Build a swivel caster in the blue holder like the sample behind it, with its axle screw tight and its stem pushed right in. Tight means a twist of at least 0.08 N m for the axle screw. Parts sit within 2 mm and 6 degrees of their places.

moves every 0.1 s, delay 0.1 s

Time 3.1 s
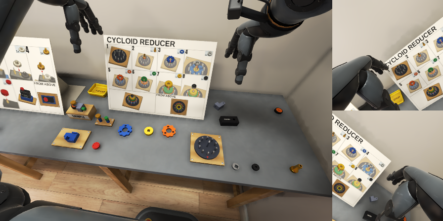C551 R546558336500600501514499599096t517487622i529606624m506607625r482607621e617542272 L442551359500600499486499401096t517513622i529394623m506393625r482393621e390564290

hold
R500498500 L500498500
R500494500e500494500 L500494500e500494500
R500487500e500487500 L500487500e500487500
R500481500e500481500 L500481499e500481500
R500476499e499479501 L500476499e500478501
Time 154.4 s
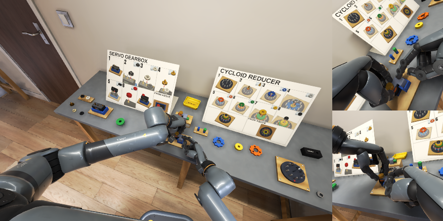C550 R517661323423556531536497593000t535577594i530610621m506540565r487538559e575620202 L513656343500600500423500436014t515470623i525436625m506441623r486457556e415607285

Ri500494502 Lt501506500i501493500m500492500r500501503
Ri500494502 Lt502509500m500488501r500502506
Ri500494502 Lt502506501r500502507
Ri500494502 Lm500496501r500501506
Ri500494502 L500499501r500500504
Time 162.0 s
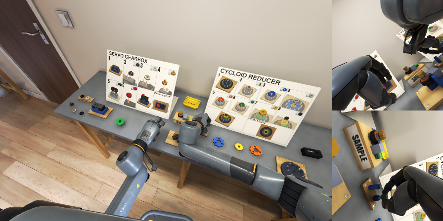C551 R550658351557582505513485598000t514536622i524557623m506544572r487540565e587609267 L492649345526571565465570438031t516477624i526429625m506430624r487460567e443622216

R499482497t510525489i498475487m500500497r500500497
R499486497t510521492i498480490m500500497r500500497
R500492498t511516495i499484493m500500497r500500497
Rt510512497i499488495m500500497
Rt509510497i499490496m500500497r500501497
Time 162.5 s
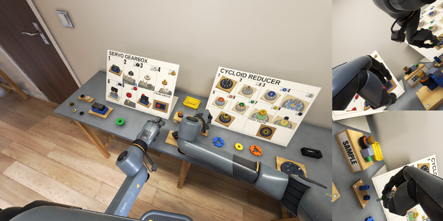C551 R549650350557582505513485598000t512536622i524556624m506544568r487540560e589609267 L492649345526571565465570438031t516477624i526429625m506430624r487460567e443622216

Rt506509498i499492497m500500497
R499500499501501501500t504507498i499494498
R499500497502502507500t503508498i499492497m500501498r500501499e504500496
R498500494503504514500t503510497i499491497r500502499
R496500490505507525500t503511497i499490496 L500500500
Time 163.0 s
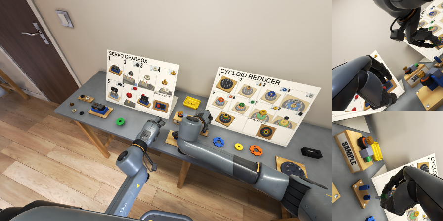C551 R549650349554584505516484598001t517534623i524558624m506545564r487541557e589609266 L492649345526571565465570438031t516477624i526429625m506430624r487460567e443622216

R495500486507510534500i499489496
R495501484509512538500t503513496i499488495e513510456
R494501483509512538500i499487495e512509452
R493502482509512539500e508508448
R493503482509512539500t503514496
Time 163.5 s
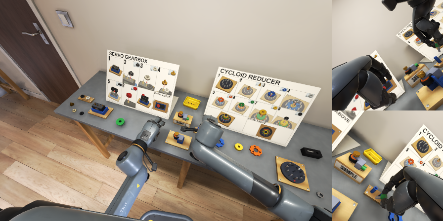C551 R544651343499599512541489591001t517534623i524558624m506545563r486543556e595614247 L492649345526571565465570438031t516477624i526429625m506430624r487460567e443622217

R493503482509512539500
R493504482509511538500
R491506484508510534500
R489510487507509529500t503511497i499489496
R486515491504506519500
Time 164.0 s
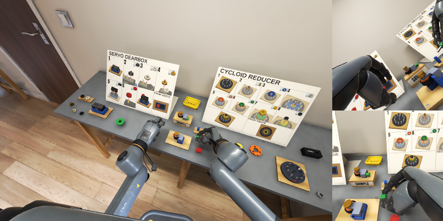C551 R538652334440573533559513580001t517534623i524558624m506545563r486543556e592617218 L492649345526571565465570438031t516477624i526429625m506430624r487460567e443622217

R485519495502502509500t503510497i499490497
R485518499t503509497i499491497e484507497
R487516501e486506501
R491510502500501500500t503507498i499493497e491504502
R495505502t503506499m500500501e495502502
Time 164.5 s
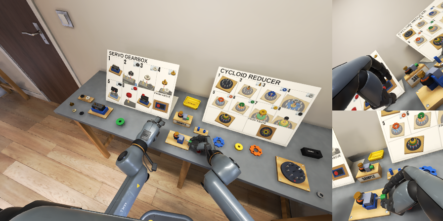C551 R531660332430560539560520577001t517534623i524558625m506545563r486543556e582620211 L492649345526571565465570438031t516477624i526429625m506430624r487460567e443622216

R498502501i499494498r500500501e498501501
Rt502510497i499491497e499501500
Rt502512496i499490496
Rt502511497i499490497
R500500500500499500500t502509498i499491497m500500499r500500499
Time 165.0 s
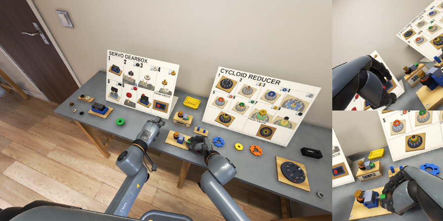C551 R529662333430560539561521577001t517534623i524558625m506545564r486543557e580621211 L492649345526571565465570438031t516477624i526429625m506430624r487460567e443622216

R500500501501496501500i499490497
R500501502501493502500i499491497
Rt502506498i499493498
R499501501500498500500t502505498i499495498m500499502r500499501
Rt502504499i499496499m500499503r500499503
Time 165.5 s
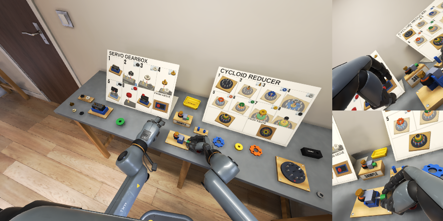C551 R529662333427558535555521581001t517534624i524558625m506545563r486543556e585620214 L492649345526571565465570438031t516477624i526429625m506430624r487460567e443622216

Rt502503499i500497499m500499504r500499504
Rt502505499i500496499m500499504r500499504
Rt501504499
hold
R501499500
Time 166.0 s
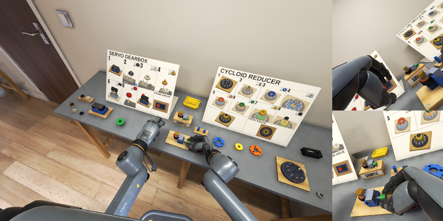C551 R529662333427558535555521581001t518533624i525559625m506544568r487541561e585620214 L492649345526571565465570438031t516477624i526429625m506430624r487460567e443622216

R501499500501501501500
R500499500i500497499m500500501
R499500499t501503500r500500501
R499500500
R499500500
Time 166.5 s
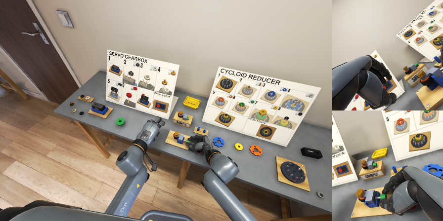C551 R529662333426557536555520581002t517533624i525559625m506543569r487541561e584620213 L492649345526571565465570438031t516477624i526429625m506430624r487460567e443622216

R498500501m500500501
Rt501502499i500498499r500499501
R499500501t500502499m500500502
R498499501r500500502
Rt500504499i500497499
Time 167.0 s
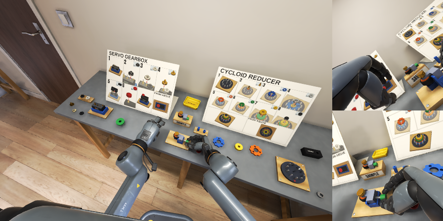C551 R528662333426557536555520581002t517532624i525559625m506543571r487540563e584620213 L492649345526571565465570438031t516477624i526429625m506430624r487460567e443622216

R498500501t501507498i499493498m500500499r500501500
Rt501511497i499490497m500500497r500500497
Rr500500497
Rt502509498m500500497r500500497
Rt502507498i499493497m500500497r500500497
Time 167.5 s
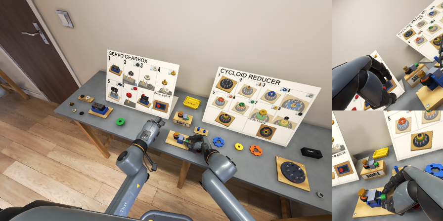C551 R527662334426557536555520581000t516534623i524558625m506544570r487541562e583620214 L492649345526571565465570438031t516477624i526429625m506430624r487460567e443622216

Rt503504499i500495498m500500497
R498500500t502503499i499496499m500501499r500501499
R495500501i500496499m500501501r500500501
R494500502t502506498i500494498
R494500503t501506499
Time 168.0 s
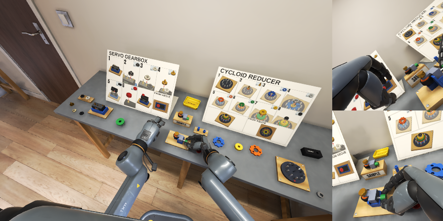C551 R526662334426557536555520581002t517533623i525558625m506544566r487542559e582621214 L492649345526571565465570438031t516477624i526429625m506430624r487460567e443622216

R495500502i499495498
R496500501t501508498i499493497m500500499r500501499
Rt502508498m500500498r500501498
R499500500t502506498i500493498
Rt502507498i499492498
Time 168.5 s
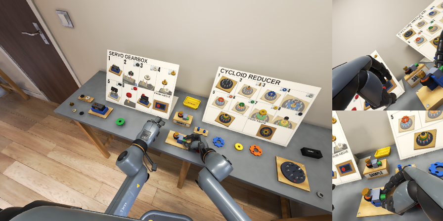C551 R524662335426557536555520581001t516534623i525558624m506545566r487542559e581622215 L492649345526571565465570438031t516477624i526429625m506430624r487460567e443622216

Rt502509498i499490497m500500499r500500499
Rt501507498i499493497
Rt501502499i500498499
Rt500499500i500501500m500500501r500500501
Rt500498500i500502500
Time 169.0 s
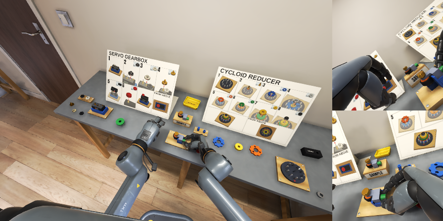C551 R524662335426557536555520581001t516534623i525558625m506545565r487542557e581622215 L492649345526571565465570438031t516477624i526429625m506430624r487460567e443622216

Rt500498500i500502500
Rt500497500i500502500
Rt500494500i500506500m500500501r500500501
Ri501508500m500499505r500499504
Rm500500506r500499505
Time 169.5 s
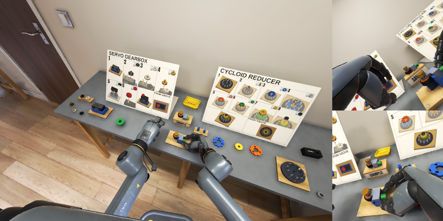C551 R524662335426557536555520581007t516530623i525562625m506545566r487542559e581622215 L492649345526571565465570438031t516477624i526429625m506430624r487460567e443622216

Ri500502500m500500506r500499505
R501500500500499500500t501499500m500500504r500499504
R510498497500495500500m500500503r500499503
R518497495500492501500
R515497496500494501500m500500501r500500501
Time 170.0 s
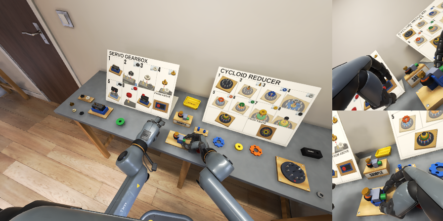C551 R526662334425557534553520582013t517526623i525568625m506544574r487540566e584620216 L492649345526571565465570438031t516477624i526429625m506430624r487460567e444622216

hold
hold
hold
hold
Rt500502500i500498500
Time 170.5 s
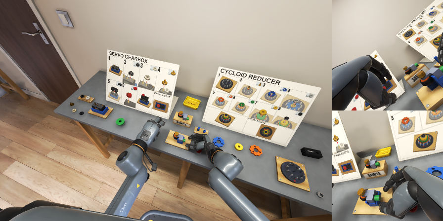C551 R529661333423557530548521585013t517526623i525567625m506544575r487540566e591617217 L492649345526571565465570438031t516477624i526429625m506430624r487460567e444622216

Rt500504500i500496500
Ri500496500
R499500500t500504500i500496500
Rt500503500i500496500
Rt500503500i500496500
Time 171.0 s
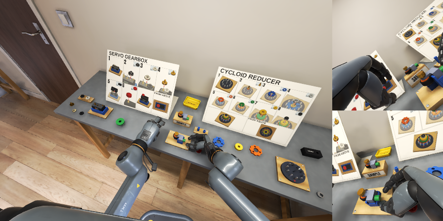C551 R529661333423557530548521585008t517529623i525564625m506544575r487540566e591617217 L492649345526571565465570438031t516477624i526429625m506430624r487460567e443622216

Rt500503500i500495500
Rt500504500i500495500
hold
Rt499500500i500499500
Rt500507498i499492497m500500499r500500499
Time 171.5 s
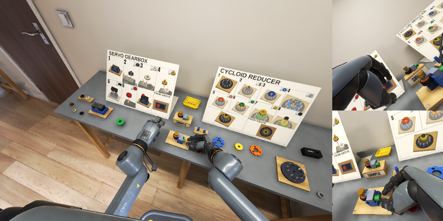C551 R529661333423557530548521585000t517535623i524557625m506544575r487540566e591617217 L492649345526571565465570438031t516477624i526429625m506430624r487460567e443622216

Rt500501500i500499500m500500501r500500501
Rt501504499i500496499m500500499r500500499
Rt501510497i499490496m500500497r500500498
Rt500499501i500503501m500500501r500500501
Rt500502500i500499500m500500501r500500501
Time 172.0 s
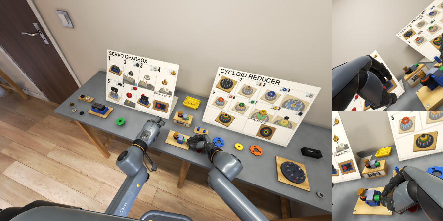C551 R529661333423557530548521585000t517539622i524551623m506544574r487540566e591617217 L492649345526571565465570438031t516477624i526429625m506430624r487460567e443622216

R499500501t500497501i500505501m500500502
R498500501i500503501
R497500501
R497500501
R496500501
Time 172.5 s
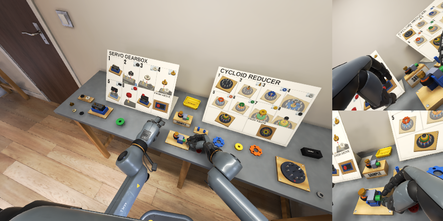C551 R528661333423557530548521585000t517537623i524556625m506544575r487540567e590618217 L492649345526571565465570438031t516477624i526429625m506430624r487460567e443622216

R496500502
R496500502
R496500502
R497500501
R497500500
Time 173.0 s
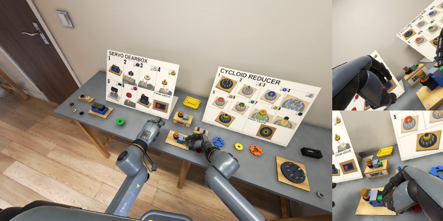C551 R527661334423557530549521585000t517537623i524556625m506544575r487540567e589619218 L492649345526571565465570438031t516477624i526429625m506430624r487460567e443622216

hold
Ri500499499
hold
Ri500498499
Rt501500501
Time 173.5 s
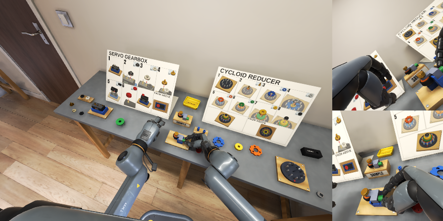C551 R526661335423557530549521585000t516537623i524557625m506544575r487540567e588619218 L492649345526571565465570438031t516477624i526429625m506430624r487460567e443622216

R499500500t501500500i500498499
R503499498t501496501i500502500
R509497495t501489500i501510500
R520488489t500485500i501515501e522486490
R528478484t500487499i501513500
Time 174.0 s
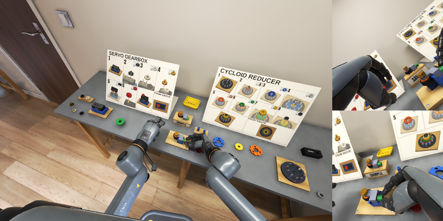C551 R527661334423557530548521585000t517535624i524557625m506544575r487540567e590618217 L492649345526571565465570438031t516477624i526429625m506430624r487460567e443622216

R526475484t500492500
R518478487t500497500
R509487493
hold
R500500501
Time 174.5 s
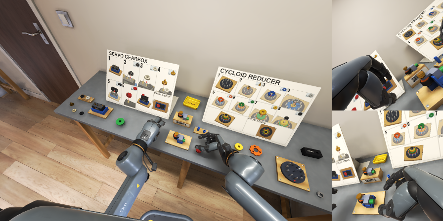C551 R538650327423557530549521585021t517520624i526572625m506544575r487540567e602608210 L492649345526571566465570438031t516477624i526429625m506430624r487460567e443622217

hold
hold
hold
hold
hold
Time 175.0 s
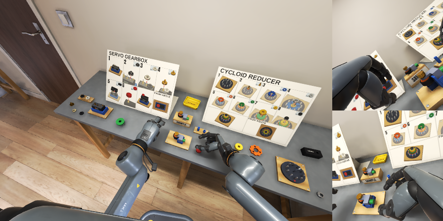C551 R539650327423557530548521585021t517520624i526572625m506544575r487540567e602608210 L492649345526571565465570438031t516477624i526429625m506430624r487460567e443622216

hold
hold
hold
hold
hold
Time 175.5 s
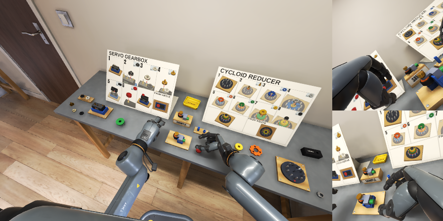C551 R539650327423557530548521585021t517520624i526572625m506544575r487540567e602608210 L492649345526571565465570438031t516477624i526429625m506430624r487460567e443622216

done
